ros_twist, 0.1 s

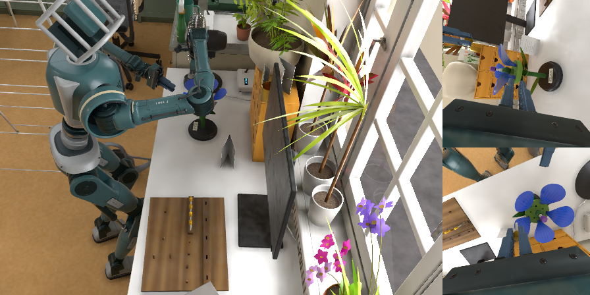R 451 -57 1078, -1 -1 -100, 55 84 -1, 11. L 402 109 945, 55 -80 -24, -14 20 -97, 11. Base. Camera -127 -1315 2111, 35 61 -71, 89 -44 6

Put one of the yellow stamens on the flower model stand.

right_twist: {linear: {x: 0.088, y: 0.178, z: -0.010}, angular: {x: -0.01, y: -0.04, z: 0.14}}
right_gripper: {position: 0.008}
left_twist: {linear: {x: 0.000, y: 0.000, z: 0.000}, angular: {x: 0.00, y: 0.00, z: 0.00}}
left_gripper: {position: 0.011}
cmd_vel: {linear: {x: 0.000, y: 0.000}, angular: {z: 0.00}}
